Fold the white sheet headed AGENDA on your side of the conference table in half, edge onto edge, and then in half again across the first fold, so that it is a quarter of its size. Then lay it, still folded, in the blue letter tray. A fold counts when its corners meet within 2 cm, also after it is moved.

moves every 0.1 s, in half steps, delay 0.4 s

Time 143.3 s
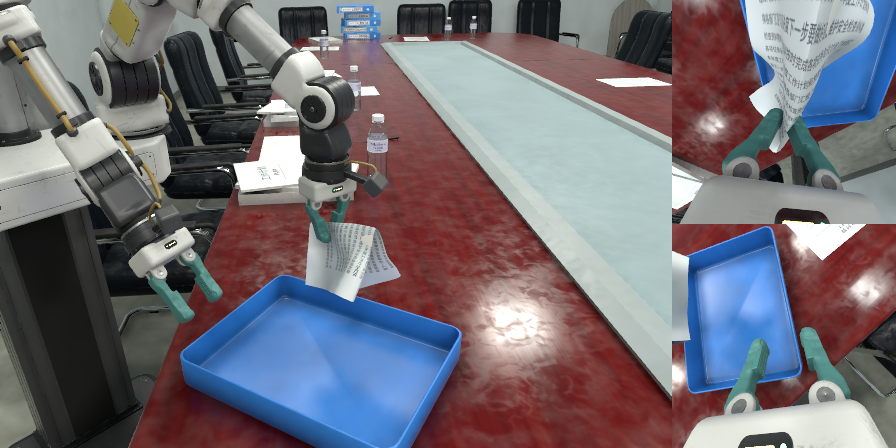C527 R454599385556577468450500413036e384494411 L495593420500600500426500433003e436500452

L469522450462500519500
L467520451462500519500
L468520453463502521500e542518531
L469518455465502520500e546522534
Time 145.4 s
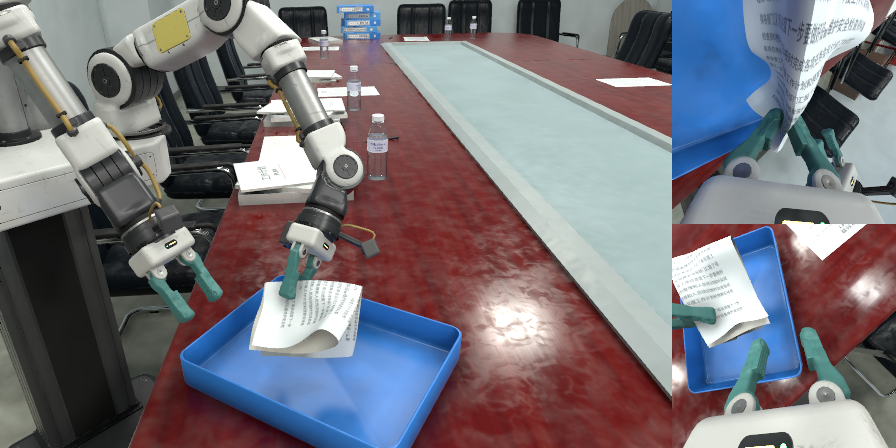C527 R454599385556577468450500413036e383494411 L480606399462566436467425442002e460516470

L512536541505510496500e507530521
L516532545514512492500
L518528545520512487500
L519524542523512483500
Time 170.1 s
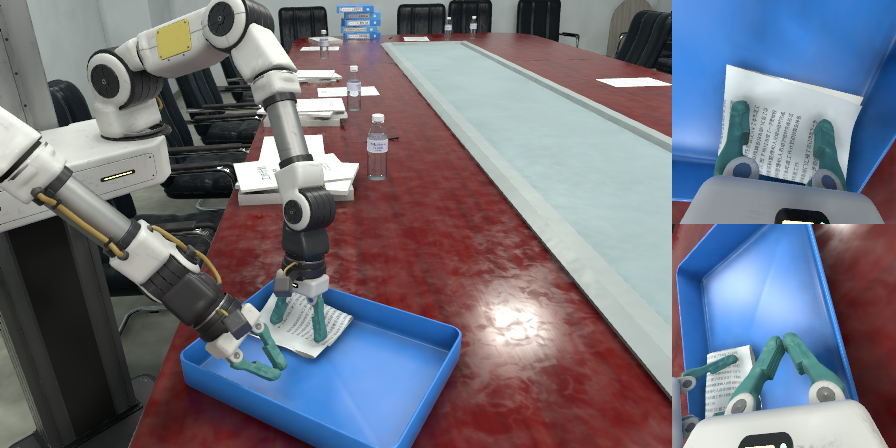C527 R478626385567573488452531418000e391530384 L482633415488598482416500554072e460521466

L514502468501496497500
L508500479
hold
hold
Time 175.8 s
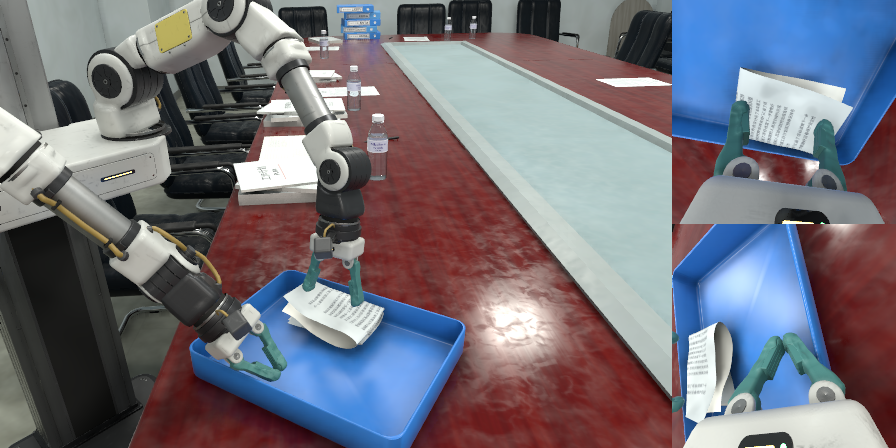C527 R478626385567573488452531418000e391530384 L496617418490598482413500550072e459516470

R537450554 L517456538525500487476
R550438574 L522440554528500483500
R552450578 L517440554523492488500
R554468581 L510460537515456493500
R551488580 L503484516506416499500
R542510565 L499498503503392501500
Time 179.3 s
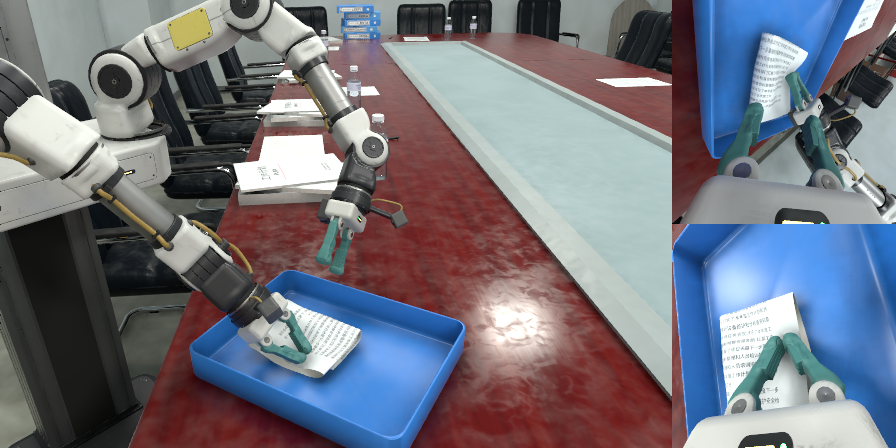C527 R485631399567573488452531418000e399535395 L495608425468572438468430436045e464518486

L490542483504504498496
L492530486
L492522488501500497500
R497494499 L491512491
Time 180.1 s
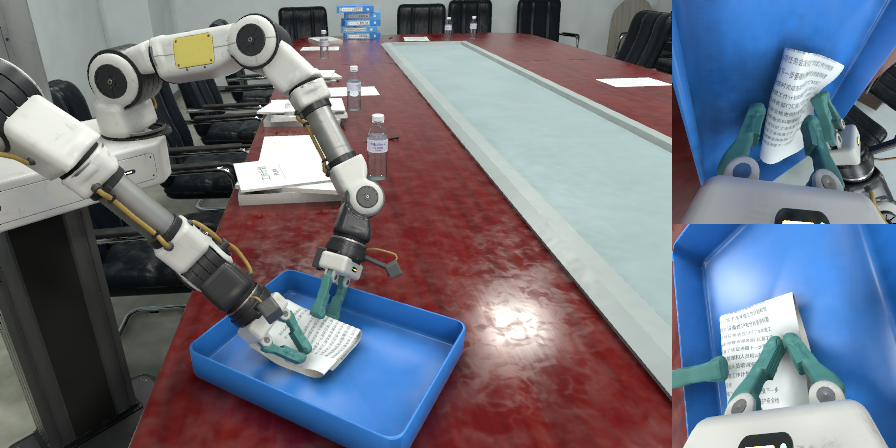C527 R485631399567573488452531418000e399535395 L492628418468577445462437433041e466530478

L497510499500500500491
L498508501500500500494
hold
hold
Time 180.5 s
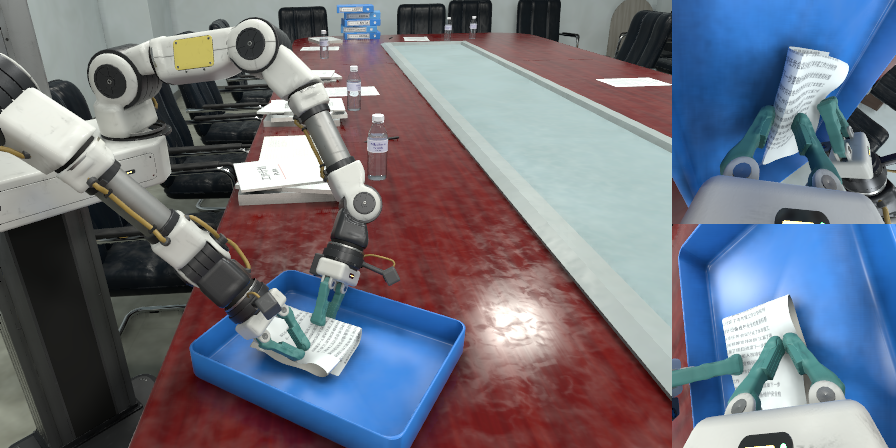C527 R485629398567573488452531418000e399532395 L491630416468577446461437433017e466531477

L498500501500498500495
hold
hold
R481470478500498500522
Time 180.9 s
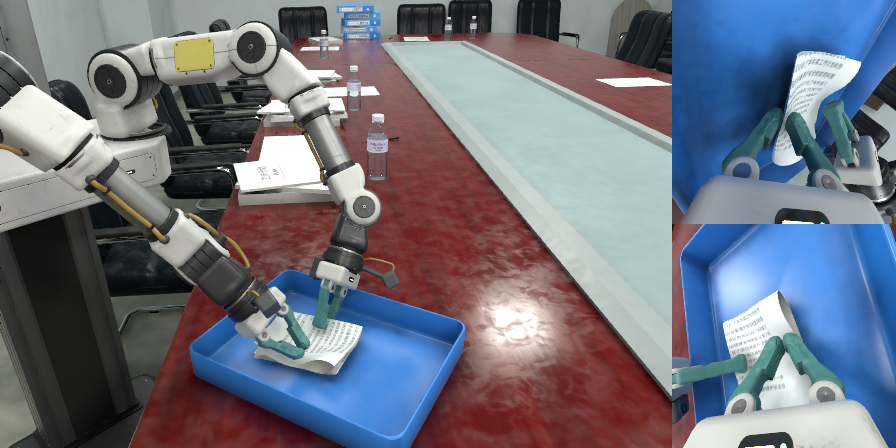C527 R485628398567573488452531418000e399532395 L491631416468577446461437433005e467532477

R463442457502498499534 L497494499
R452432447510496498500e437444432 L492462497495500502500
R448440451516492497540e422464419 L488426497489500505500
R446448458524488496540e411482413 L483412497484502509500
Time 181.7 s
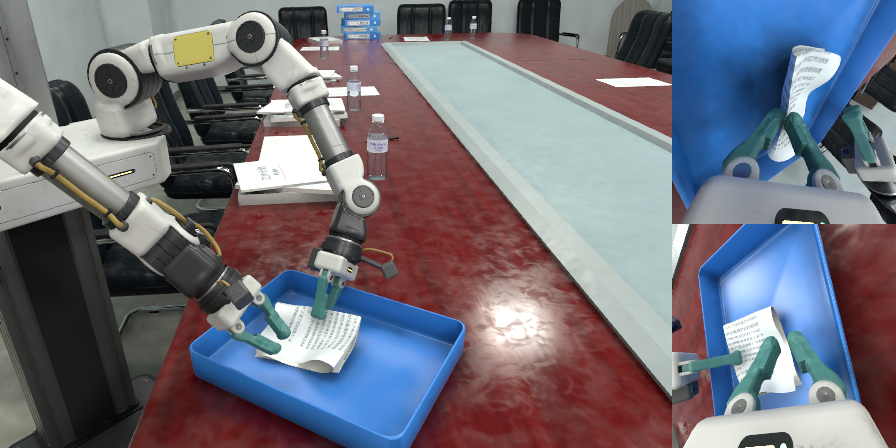C527 R477617389568573494455536418021e388522383 L490624415467575443463434435002e466527479

R443460471536482493508e449480483 L459458496467500519500e506516558
R443458471536484493500 L457458497467500519500e507528565
R445458470536484493507 L459458496467500519500e506538567
R446460472536482493500 L457458497467502519500e503542562
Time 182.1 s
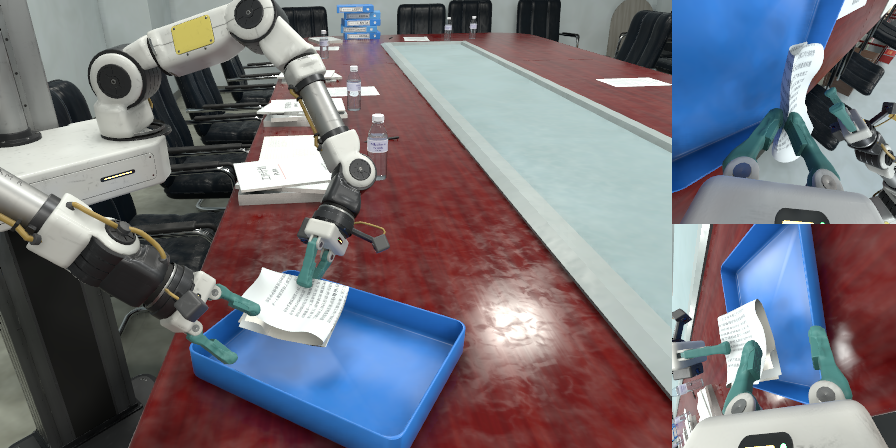C527 R466608383570569516465554424056e370521370 L484610415460562432469421446002e465521487

R449462474534482493500 L458460499469502518500e500544559
R459470487534482493500 L458460499469500518500e497550558
R472476501534482493500 L460458498467500519500e494550555
R483484512537482494500 L460458498467500519500e492554550
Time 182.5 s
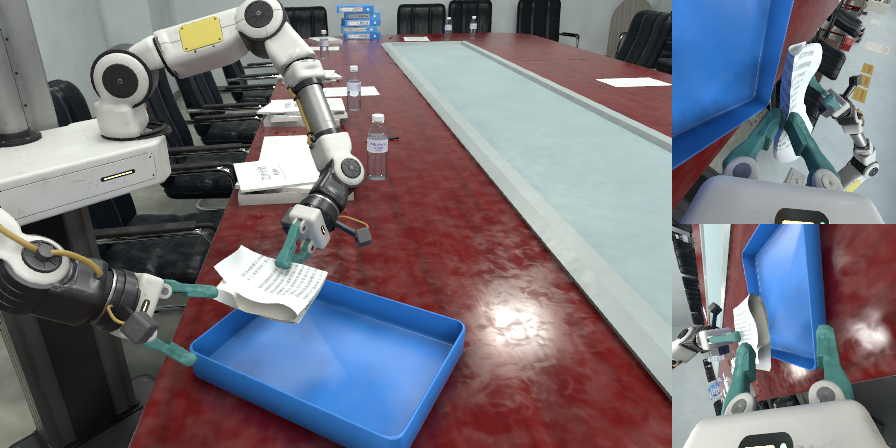C527 R455599377570559540475573436070e361517368 L476601414454540421480408465002e466525499

R490486517537484494500 L462462499470500516500e491560543
R495488522534484493500 L474474501481500511500
R495488522534484493500 L489490500491500504500
R495492522534482493500
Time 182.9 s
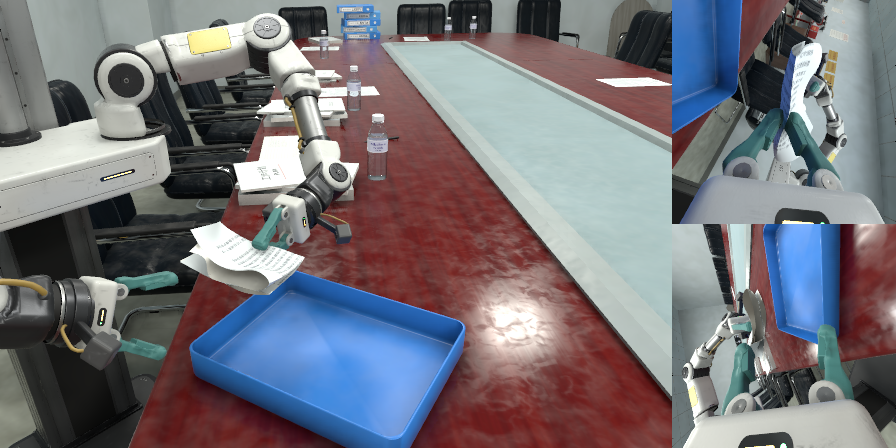C527 R447593374567544560486587452070e357519365 L468593413450516415493401486002e466534511

R496490521534482493500
R497488523534484493500
R496490519532486494500
R495494513522490495500
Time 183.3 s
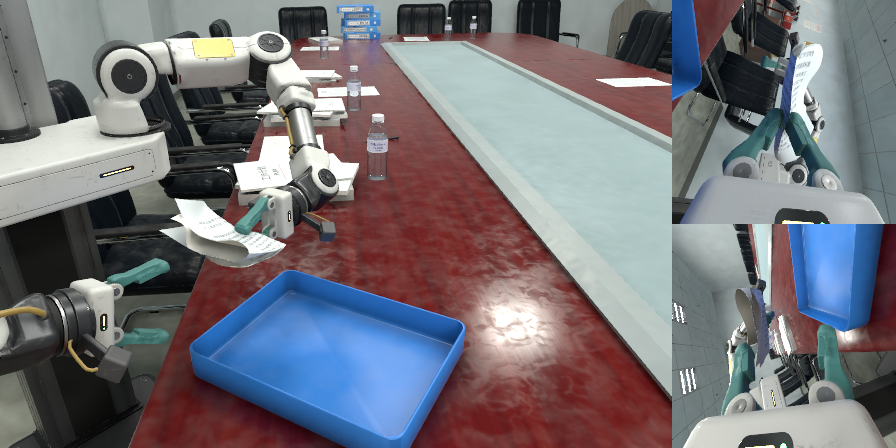C527 R446590378560525576493596473070e359527363 L463587413450500413500400500002e464542517

hold
hold
hold
R517492503500490500500
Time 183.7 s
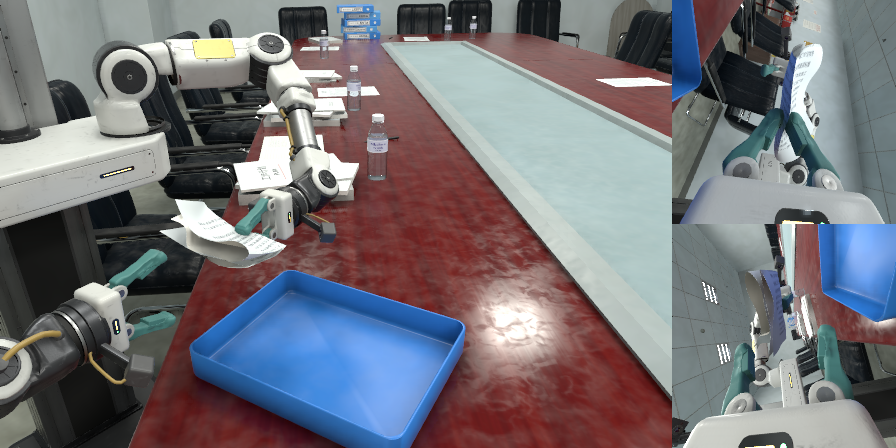C527 R445587382552504586499600496070e362536363 L463587413450500413500400500002e464542516

R534484507500482500500
R544480511500476500500
R542480516500476500500e571520541
R539488544500484500500e554504533
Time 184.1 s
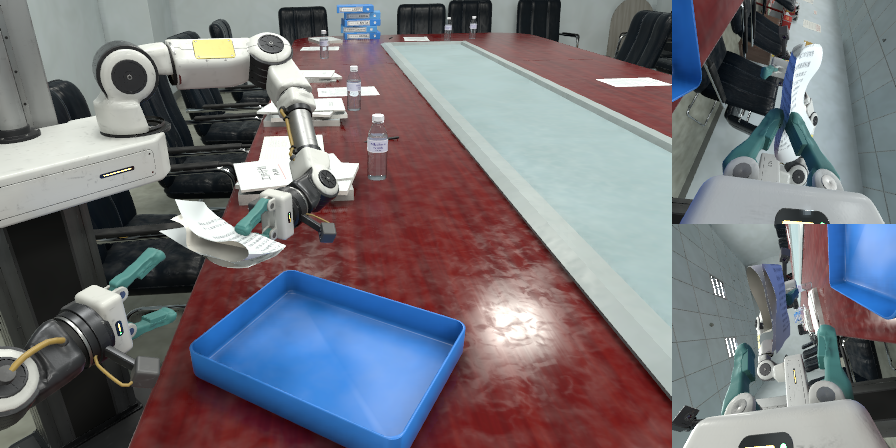C527 R445587382550500587500600500070e363538363 L463587413450500413500400500002e464542516

R534494572e526484519
R528500582
R524502573500500500470
R514506546
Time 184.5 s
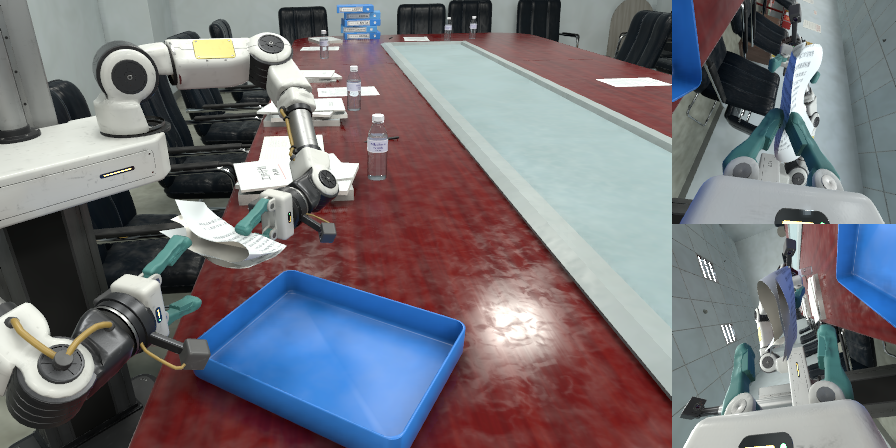C527 R454583384535500594500600500070e375543368 L463587412450500413500400500002e464542516

R504506518500502500460
R497504503500502500460
R497504499500500500460
R498504501497500499461
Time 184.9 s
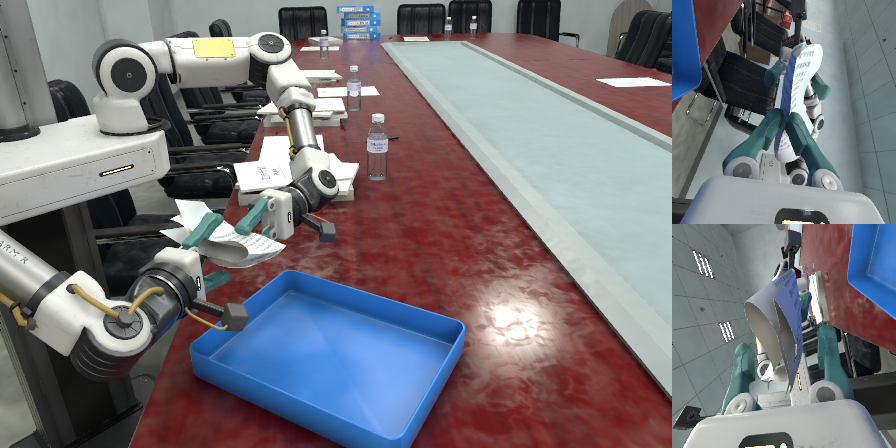C527 R460583399534499594500600501070e380540372 L463587413450500413500400500002e464542516

R498506501
R498502501500500500500
hold
R498500501
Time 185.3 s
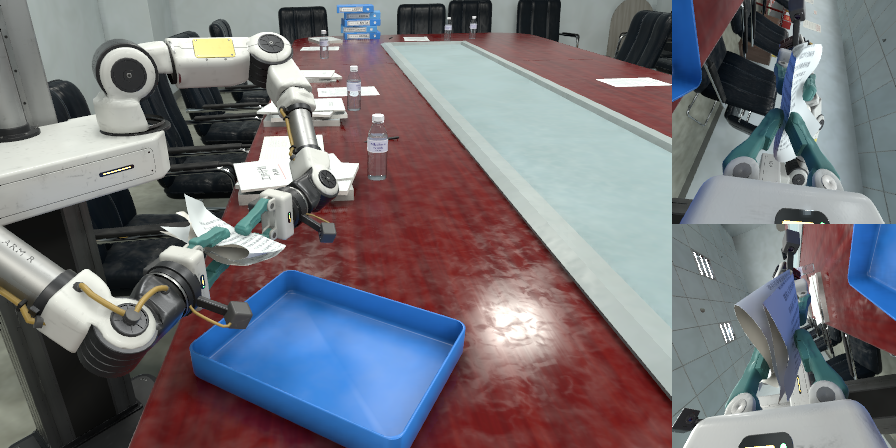C527 R460584400534500594500600500018e380540372 L463587413450500413500400500002e464542516

hold
hold
L498500501500500500534
hold
hold
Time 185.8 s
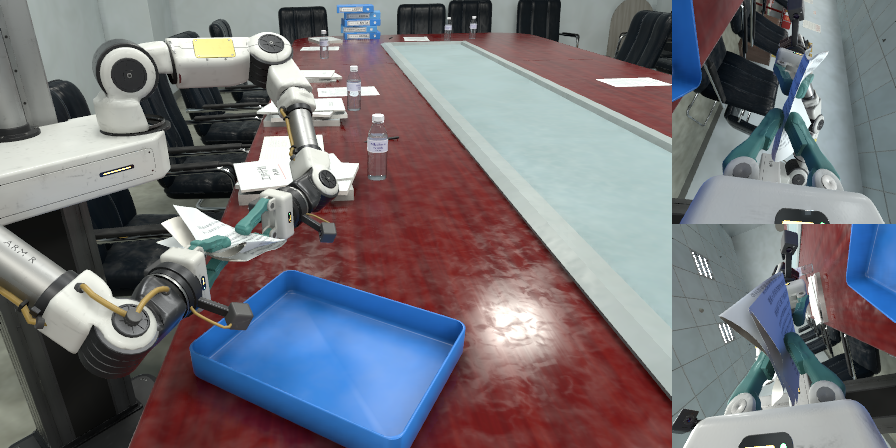C527 R460584400534500594500600500002e380540372 L463587413450500413500400500002e464542516

L496502502
hold
hold
L498500501500500500536
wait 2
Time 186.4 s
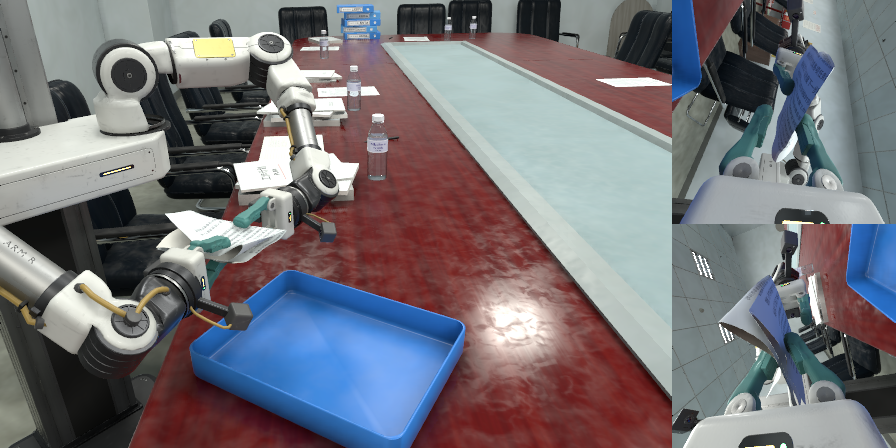C527 R460584400534500594500600500002e380540372 L463587413450500413500400500035e464542516

hold
L504500518505496498500e489496525
L514500546515486495500e475478553
R501504502493502503500 L523498571523476492500e460454573
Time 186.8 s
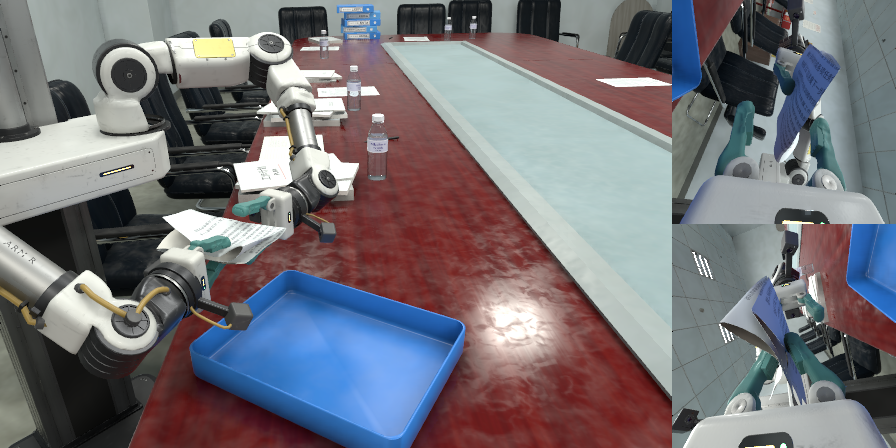C527 R460584400534500594500600500002e380540372 L463587413450500413500400500071e464542516

R507508501480506509500 L527496580526472490500
R511516500471508513500 L526498578526474490500
R512516497465508515500 L526496578526474490500
R512516497465508515500 L526498578525474491500
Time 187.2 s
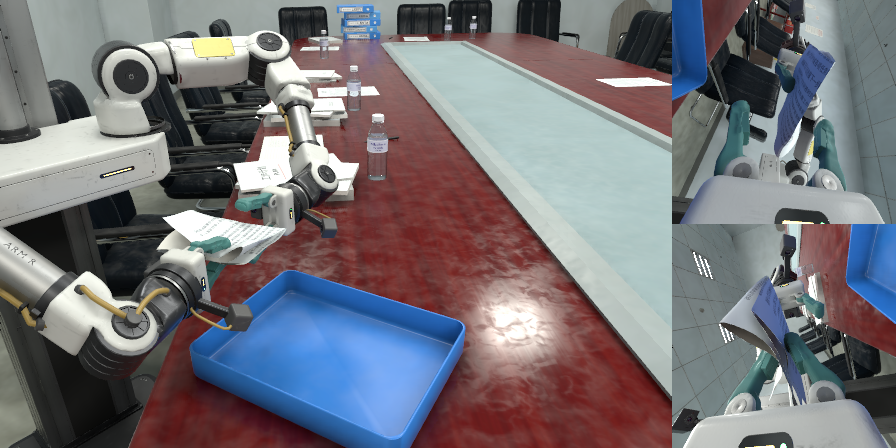C527 R460585400534500594500600500002e380540372 L464587416454504412499400495072e462540521

R512516497465510515500 L527498580525474491500
R513516499465510515500 L520498564521480493500
R512516497465510515500e514446531 L510500533
R512516497465508515500 L501500508504496498500
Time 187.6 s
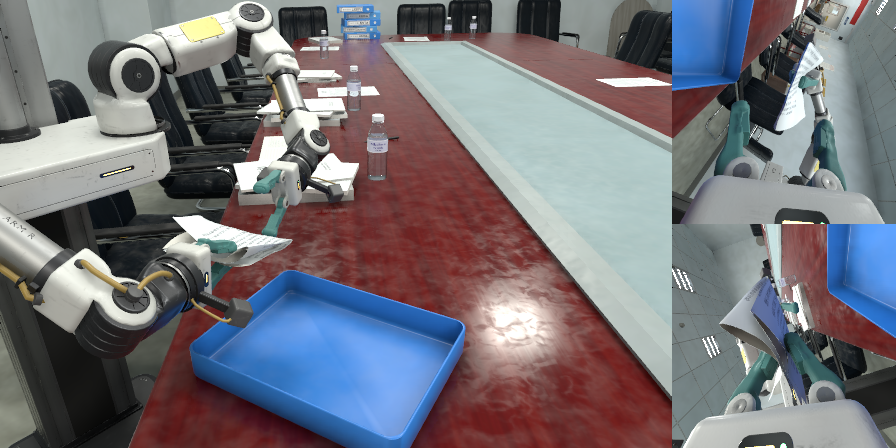C527 R462587400537518591492598484002e381533373 L470586432472524407495403477072e452527534

R511516495465508515500
R512518497465508515500
R512522497466506517500e526468548
R514526498466504517500e534476557
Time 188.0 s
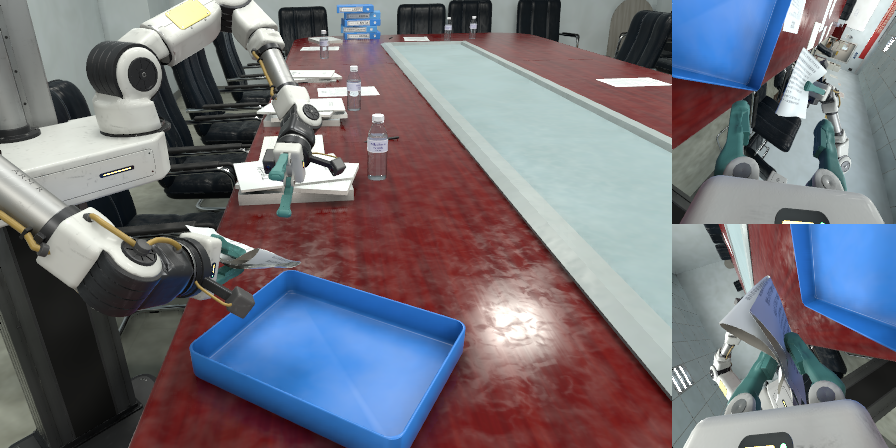C527 R465590400540543581480590462002e383523377 L474586445487537408495407463072e443516538

R515528500466502517500e538486560
R514532502465500520500e537494563
R513532501465500520500e539502564
R514534502465500520500e536508567
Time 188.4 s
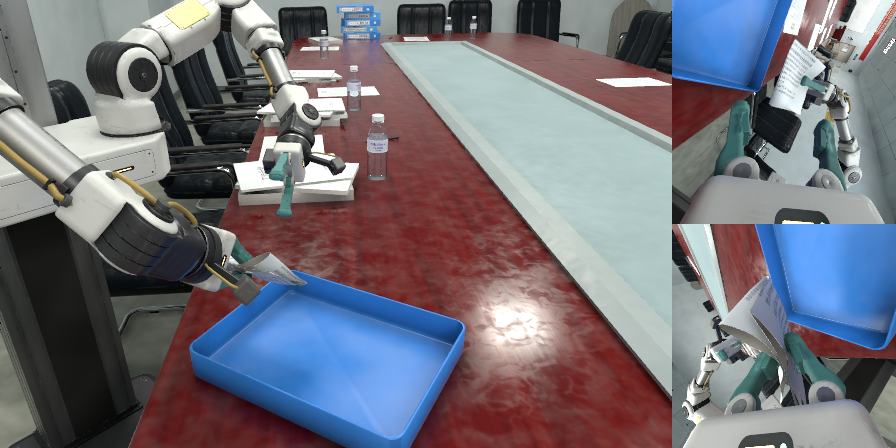C527 R468594399537564567468577444002e387516385 L474586444487537408495407463072e443516538

R513534501466500517500e536516567
R513534501466500517500e536524567
R513532501467500519500e532532567
R513532501467500519500e529542561
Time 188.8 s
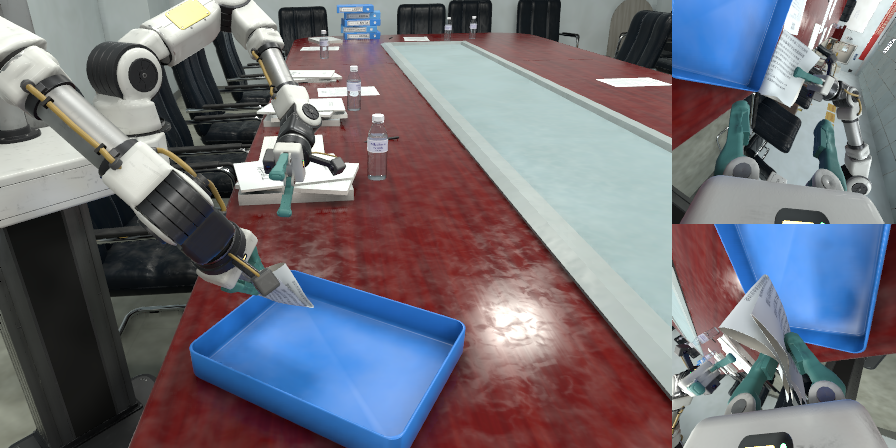C527 R471599399528582549459557429002e394515397 L474586444487537408495407463072e443516538

R512534501465500520500e528552558
R513534501465500520500e522562554
R513532501467500519500e518572545
R510526502473500514500
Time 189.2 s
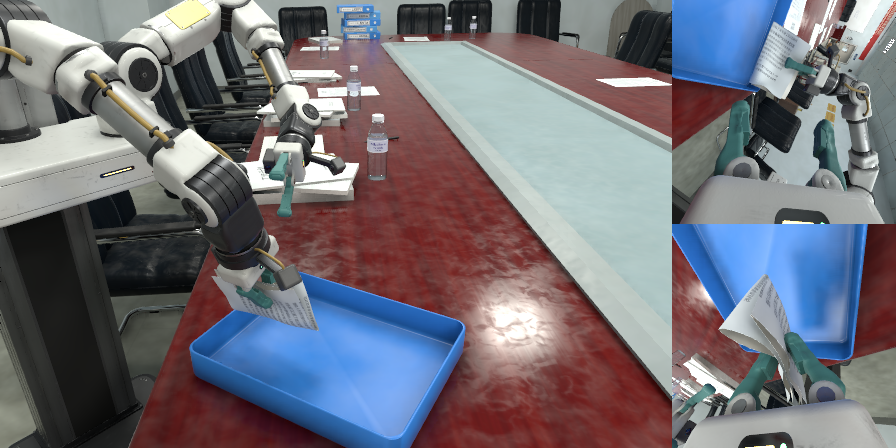C527 R474606399517594529453534418002e402519410 L474586444487537408495407463072e443516538

R503516501485500507500
hold
hold
R498500501
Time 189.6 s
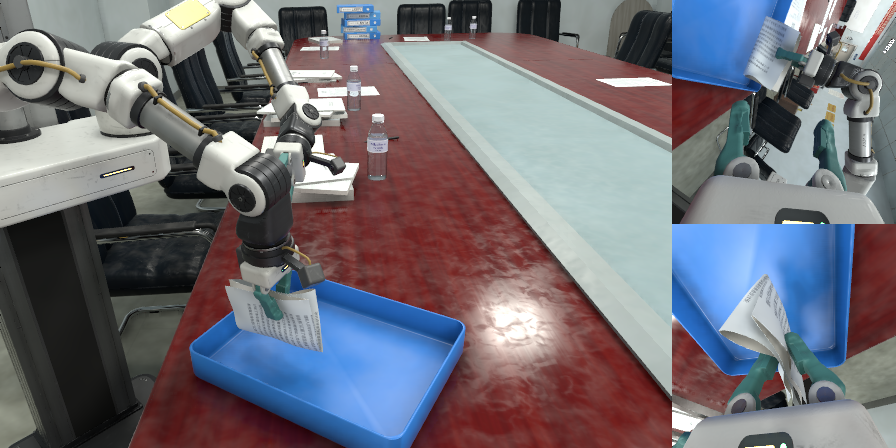C527 R477612399503600507450507414002e407531420 L474586444487537408495407463072e443516538

hold
R498504501
R497520499
R497538499e501532502
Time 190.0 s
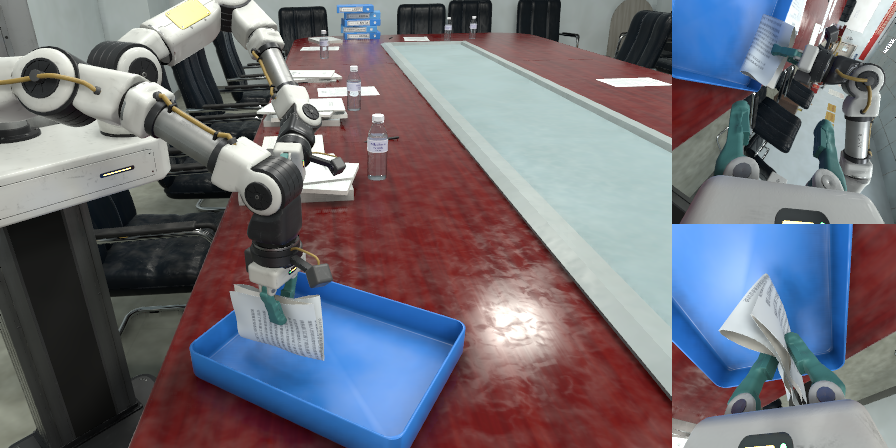C527 R478614399500600500450500413002e407535422 L474586444487537408495407463072e443516538

R497542499e503538503
R498534501
R498528501
R497534499
R497530499
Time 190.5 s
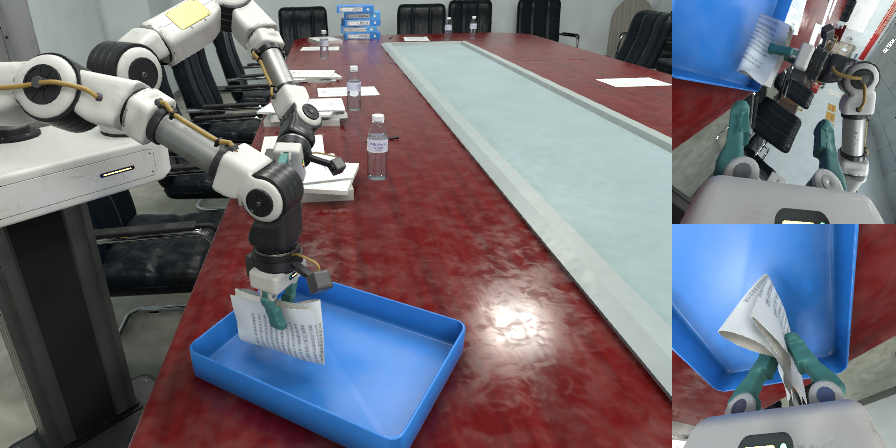C527 R478617399500600500450500413002e407538421 L474586444487537408495407463072e443516538

hold
hold
hold
hold
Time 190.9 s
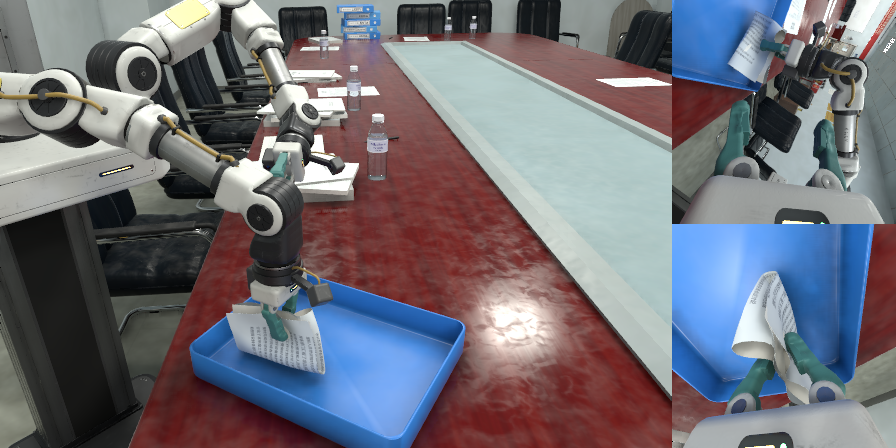C527 R478621399501600500450500413002e407543421 L474586445487537408495407463072e443516538

hold
R497518499
R497532499
R496540500
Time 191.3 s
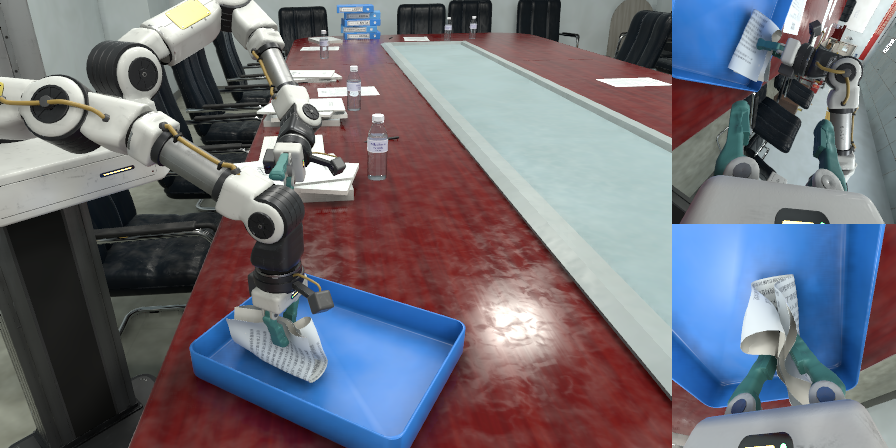C527 R478623399500600500450500413002e407544421 L474586445487537408495407463072e443516538

R495538498
R494534501
R496534500
R496530500
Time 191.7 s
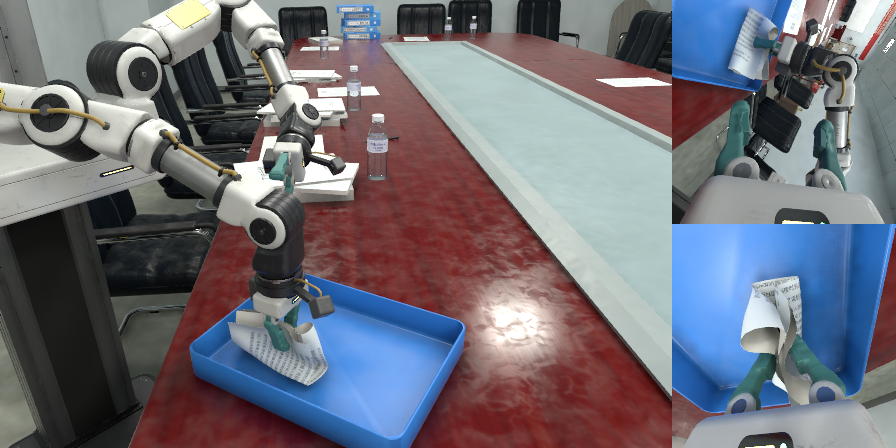C527 R478626399500600500450500413002e407547420 L474586445487537408495407463072e443516538

R494530501
hold
hold
hold
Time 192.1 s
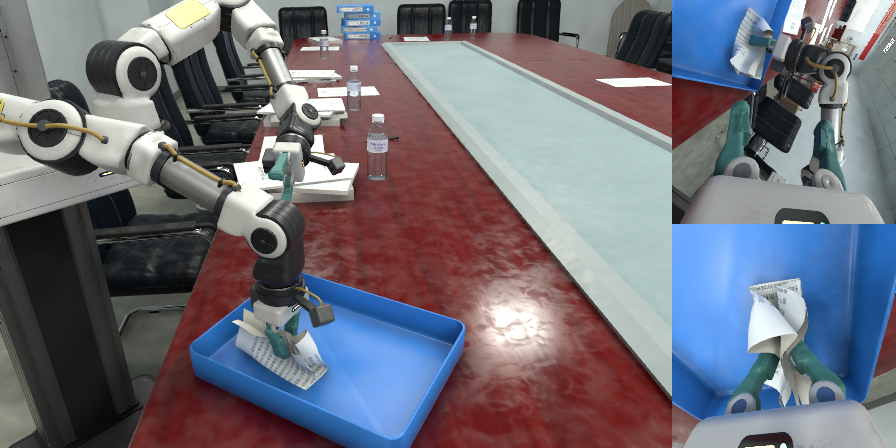C527 R478629399501600500450500413002e406552418 L474586445487537408495407463072e443516538

hold
hold
hold
hold
